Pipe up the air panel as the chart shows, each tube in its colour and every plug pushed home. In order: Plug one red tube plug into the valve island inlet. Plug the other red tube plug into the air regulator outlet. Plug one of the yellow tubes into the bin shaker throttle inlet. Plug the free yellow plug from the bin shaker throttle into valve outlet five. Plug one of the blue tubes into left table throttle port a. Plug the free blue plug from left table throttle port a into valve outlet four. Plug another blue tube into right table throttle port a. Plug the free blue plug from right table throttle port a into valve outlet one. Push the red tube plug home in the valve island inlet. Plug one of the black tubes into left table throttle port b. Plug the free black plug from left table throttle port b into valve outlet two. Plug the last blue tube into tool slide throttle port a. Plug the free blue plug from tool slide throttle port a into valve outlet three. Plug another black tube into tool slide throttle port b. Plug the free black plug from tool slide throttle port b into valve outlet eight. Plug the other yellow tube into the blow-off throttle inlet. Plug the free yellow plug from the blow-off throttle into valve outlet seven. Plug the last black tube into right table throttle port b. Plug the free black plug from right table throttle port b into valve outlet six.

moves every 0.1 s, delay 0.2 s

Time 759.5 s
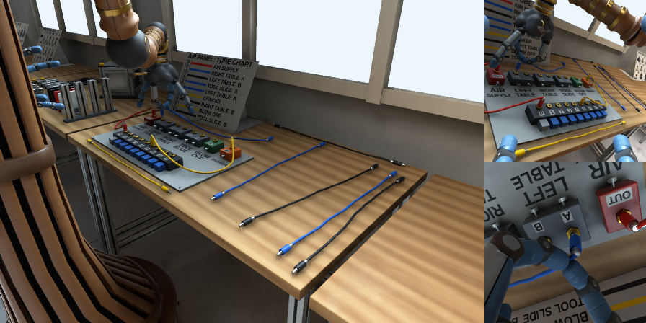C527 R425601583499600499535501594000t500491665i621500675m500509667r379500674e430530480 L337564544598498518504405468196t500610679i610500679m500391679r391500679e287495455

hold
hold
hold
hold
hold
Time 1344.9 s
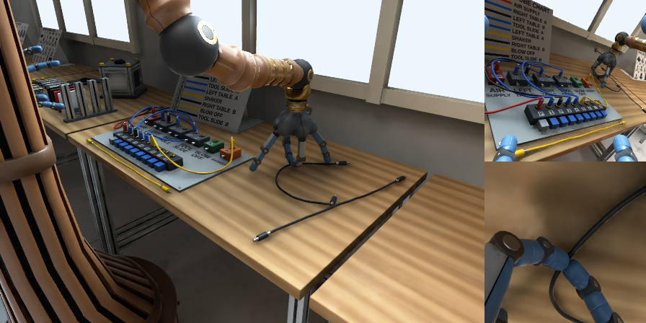C527 R542619493500600501525501403000t500491665i621500674m501509666r371500671e478521416 L337564543598498518504405468196t500610679i610500679m500391679r391500679e287495455

hold
hold
hold
hold
Rt500503496i506500497m499495495r496500497
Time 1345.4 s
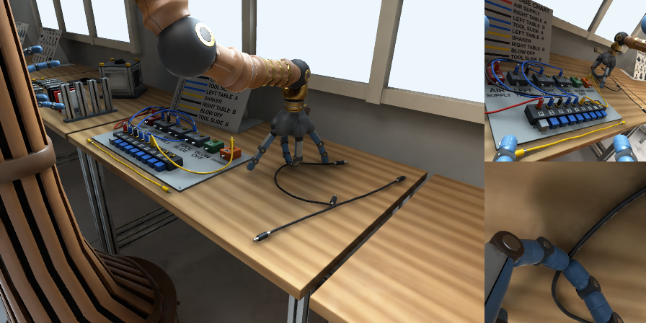C527 R540620494500600500523500403000t500491665i621500674m501509666r371500671e477521416 L337564543598498518504405468196t500610679i610500679m500391679r391500679e287495455

Rt500496497i517500490m499503496r490500493
Rt500491497i518500489m499508497r489500492
Rt500491499i516500489m499509499r489500491
Ri512500491m500507501
Rr495500496
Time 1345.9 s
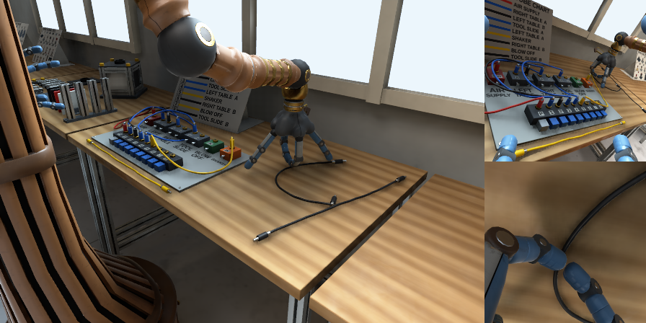C527 R540620494500600500524500403007t500486662i637500665m500513662r361500664e477521416 L337564543598498518504405468196t500610679i610500679m500391679r391500679e287495455

hold
hold
Rr495500496
Rr496500496
hold
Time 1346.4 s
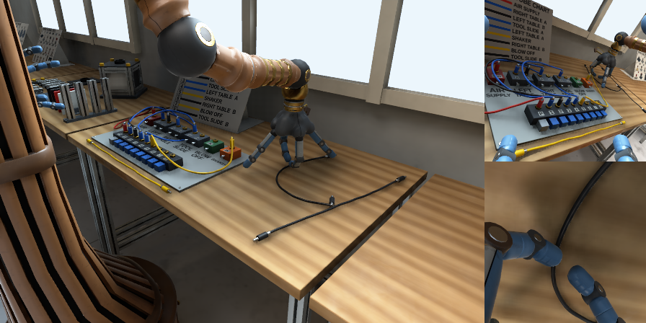C527 R540620494500600500523500403016t500482663i645500659m500518663r358500661e477521416 L337564543598498518504405468196t500610679i610500679m500391679r391500679e287495455

hold
hold
hold
hold
hold
